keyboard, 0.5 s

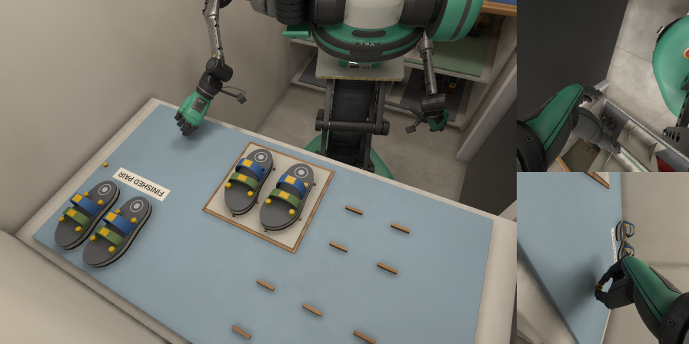R -308 723 695, -63 76 13, -23 -2 -97, 2, tips 15 35 124, 16 59 125, 7 44 64, -10 42 58, -21 41 53. L 545 943 872, -5 61 79, -72 -57 39, 96, tips 15 12 123, 21 -106 124, 4 -106 125, -13 -107 122, -28 -104 102. Base. Camera 1596, -8 81 58, 99 10 0

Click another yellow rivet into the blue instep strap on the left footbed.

R> a23 f1 w24 i3 q1 j8 x2
